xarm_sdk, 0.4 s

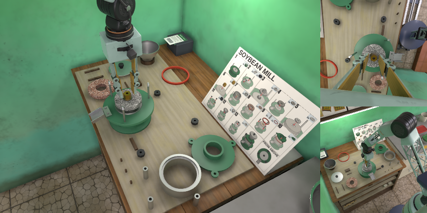R 670 249 179, 0 0 -100, -100 2 0, 42. Base. Camera 463 -462 835, 31 62 -72, 90 -44 0
arm.set_servo_cartesian([669.6, 249.4, 179.5, 179.9, -0.3, -91.0])
arm.set_gripper_position(201)
base.move(0.0, 0.0, 0.0)

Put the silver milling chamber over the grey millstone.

arm.set_servo_cartesian([680.0, 167.1, 217.6, 180.0, -0.2, -91.0])
